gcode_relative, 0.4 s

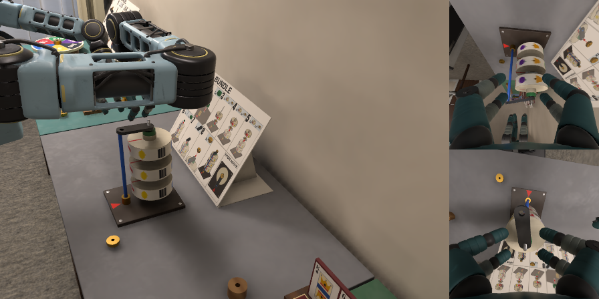R 390 -34 284, -1 -2 -100, 11 99 -2, 40, tips 19 -28 113, 19 28 112, -19 28 113, -19 -28 112. L 432 114 244, -12 -67 -73, 99 -17 0, 56, tips 18 36 131, 19 -36 131, -19 -35 131, -19 35 131. Base. Camera -70 -842 768, 59 61 -53, 74 -67 5

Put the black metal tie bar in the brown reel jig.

T1 G91 G1 X0.4 Y-0.4 Z0.4 A0.3 B-0.1 C0.1 S42.1
T1 M100 (thumb) 0.0 -2.7 3.2
T1 M100 (index) 0.0 2.5 2.4
T1 M100 (middle) 0.0 2.4 2.8
T1 M100 (ring) 0.0 -2.4 2.9
T2 G91 G1 X0.0 Y0.0 Z0.0 A0.0 B0.0 C0.0 S55.9
